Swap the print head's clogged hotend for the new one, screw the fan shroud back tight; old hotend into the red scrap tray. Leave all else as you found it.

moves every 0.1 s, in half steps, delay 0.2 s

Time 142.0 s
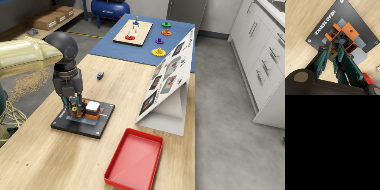C540 R449616368500600500595500532017e369545279

R500498500502414499500
R500498500500414500500
R500498500500416500500
R500498500502416499500
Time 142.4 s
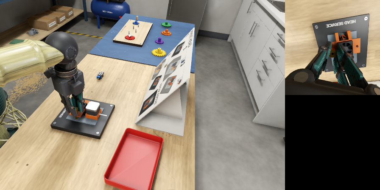C540 R449616368499600501555500584017e372553276

R500498500502414499500
R500498500501414497500
R499498503501414497500
R499498503500428500500
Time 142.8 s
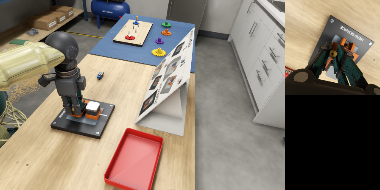C540 R449616368499600500492500600017e374560274

R499498503500462500500
R500498500500488500500
hold
hold
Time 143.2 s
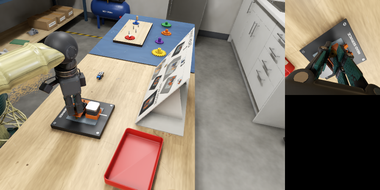C540 R449616368500600500453500588017e375564273

hold
R500496500
hold
hold
hold
R501494502
hold
R500500500
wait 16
R500500500500500500515
R500500500500500500511
hold
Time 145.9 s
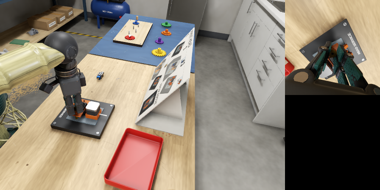C540 R449616368500600500452500588017e375564273

hold
hold
hold
R501500502500520500500
R501500502500558500500
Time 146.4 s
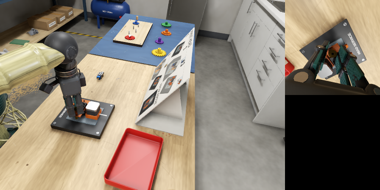C540 R449616368500600500452500588028e375564273

R498498501500582500500
R498498501500588500500
R500500500500590500500
R501498502500590500500
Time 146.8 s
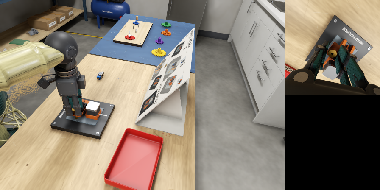C540 R449616368500600500496500600028e374561274

R500498500500590500500
R500498500500590500500
R500498500500590500500
R498500501501590502500
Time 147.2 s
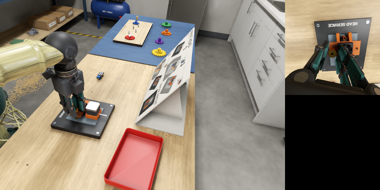C540 R449616368500600500561500579028e372553276

R498500501500588500500
R500500500500588500500
R501498502500590500500
R500498500500590500500
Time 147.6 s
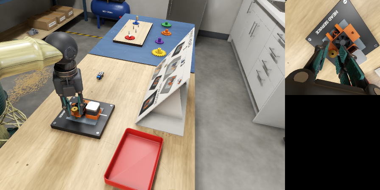C540 R449616368500600500597500523028e369545279

R500498500500588500500
R500498500500590500500
R500500500500590500500
R500500500500588500500
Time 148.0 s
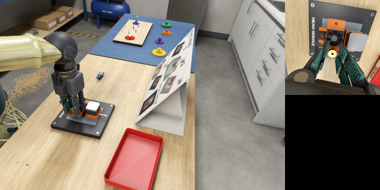C540 R449616368500600501590500455028e366537283

R498498501500574500500
R498498501500540500500
R501500502
hold
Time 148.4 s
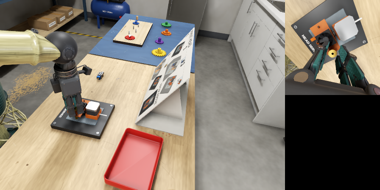C540 R449616368500600500549500413028e363528289

R500500500500500500500
hold
hold
hold
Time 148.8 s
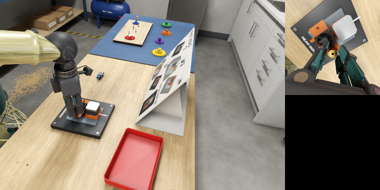C540 R449616368500600501548501412028e363528289

R501498502500500500472
hold
R500500500
hold
hold
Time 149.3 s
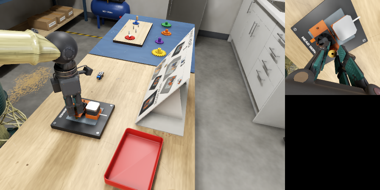C540 R449616368500600501548501412018e363528289

hold
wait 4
R500500500500486500500
R500500500499452498500
R500500500499424498500
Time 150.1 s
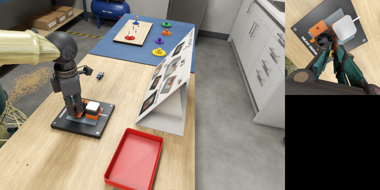C540 R449616368500600501549501413017e363528289

R500500500500416500500
R500500500500414500500
R500500500500414500500
R500498500500414500500
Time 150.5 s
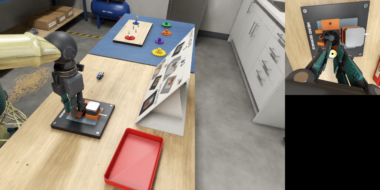C540 R449616368500600500588500452017e365534285

R500498500500414500500
R500498500502416499500
R500498500502416499500
R500498500500414500500
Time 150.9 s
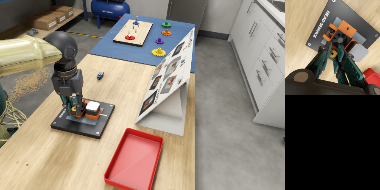C540 R449616368500600500599500516017e368543280

R500498500500414500500
R500498500500414500500
R500498500500414500500
R500498500500414500500
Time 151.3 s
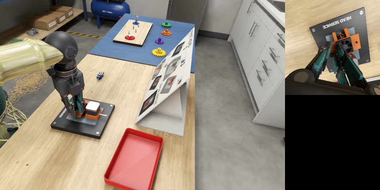C540 R449616368500600501568500573017e371551277

R500498500500414500500
R500498500502414499500
R498498501502414499500
R498500501500414500500
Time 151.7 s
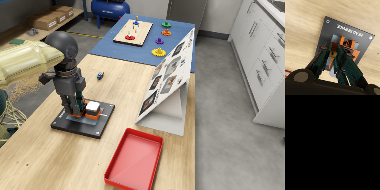C540 R449616368499600500509500600017e373558275

R498500501500428500500
R498500501500462500500
hold
hold
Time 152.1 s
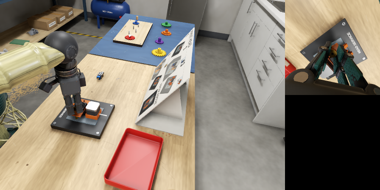C540 R449616368499600500454500589017e375564273

R500498500500500500500
R500496500
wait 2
R500500500500500500515
R500500500500500500511
hold
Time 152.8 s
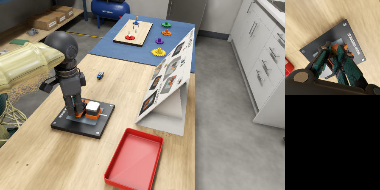C540 R449616368499600500452500588018e375564273

hold
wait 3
R499500503500512500500
R499500503500546500500
R500498500500576500500
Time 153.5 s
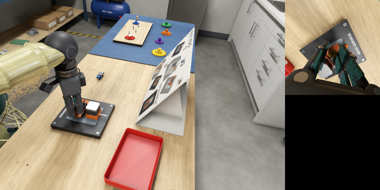C540 R449616368499600500452500588028e375564273

R500498500500588500500
R500500500500590500500
R501498502500590500500
R500498500501590502500
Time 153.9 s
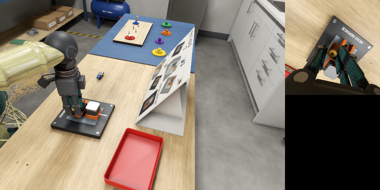C540 R449616368499600500500500600028e374559274

R500498500500588500500
R500500500500588500500
R500500500500590500500
R500498500500590500500
